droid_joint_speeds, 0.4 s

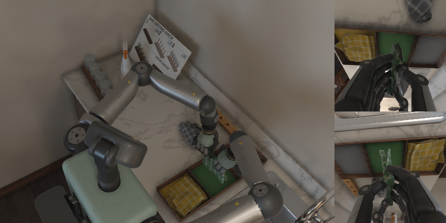R joints 118 19 -121 94 -53 25 -11, 570 -42 1082, 4 20 -98, -100 0 -4, 2, tips 0 -8 146, 23 0 145, 0 11 149, -23 3 146. L joints 108 22 -106 93 -69 18 -17, 566 44 1083, 4 -19 -98, 100 0 4, 1, tips 0 16 145, 23 -1 145, 0 -3 148, -23 2 146. Torso joints 810. Base. Camera -133 -447 2320, 42 49 -76, 81 -58 8

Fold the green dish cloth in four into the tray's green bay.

[-0.05, -0.02, -0.05, -0.22, 0.08, -0.10, -0.17, 1.00, 0.000, 0.000, 0.000, 0.000, 0.000, 0.000, 0.000, 0.000, 0.000, 0.000, 0.000, 0.000, 0.02, -0.17, -0.07, -0.31, 0.03, -0.10, -0.16, 1.00, 0.000, 0.000, 0.000, 0.000, 0.000, 0.000, 0.000, 0.000, 0.000, 0.000, 0.000, 0.000, 0.000, 0.000, 0.000, 0.000]
